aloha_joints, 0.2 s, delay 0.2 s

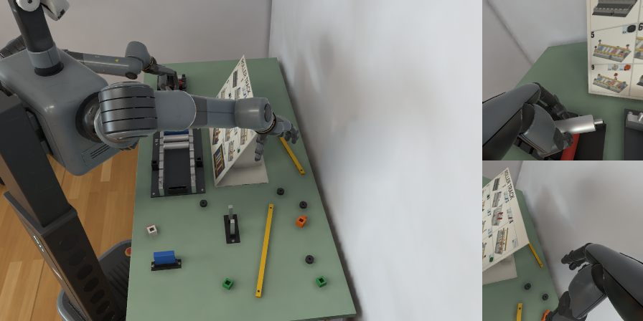R joints 37 145 -58 143 96 -18 29, 409 -426 1093, 0 0 -100, 100 0 0, 96, tips 17 -13 122, 29 106 123, 6 107 125, -18 107 121. L joints 20 59 -44 117 34 -58 65, 540 185 891, -10 -23 -97, -99 -4 11, 8, tips 15 -29 123, 25 -63 124, 6 -45 63, -13 -42 57. Torso joints 714. Base. Camera -293 -928 1932, 52 46 -72, 67 -74 1
[0.347, 1.029, -0.769, 2.035, 0.598, -1.014, 1.128, 0.09, 0.015, -0.029, 0.123, 0.025, -0.063, 0.124, 0.006, -0.045, 0.063, -0.013, -0.042, 0.057, 0.639, 2.535, -1.021, 2.502, 1.681, -0.307, 0.506, 1.00, 0.017, -0.013, 0.122, 0.029, 0.106, 0.123, 0.006, 0.107, 0.125, -0.018, 0.107, 0.121, 0.714, 0.000, 0.000, 0.000]

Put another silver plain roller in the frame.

[0.517, 1.060, -0.907, 2.076, 1.002, -0.929, 0.507, 0.00, 0.020, -0.048, 0.117, 0.023, -0.045, 0.117, 0.006, -0.045, 0.063, -0.013, -0.041, 0.058, 0.639, 2.535, -1.021, 2.501, 1.681, -0.307, 0.505, 1.00, 0.017, -0.013, 0.122, 0.029, 0.106, 0.124, 0.006, 0.107, 0.125, -0.018, 0.107, 0.121, 0.714, 0.000, 0.000, 0.000]
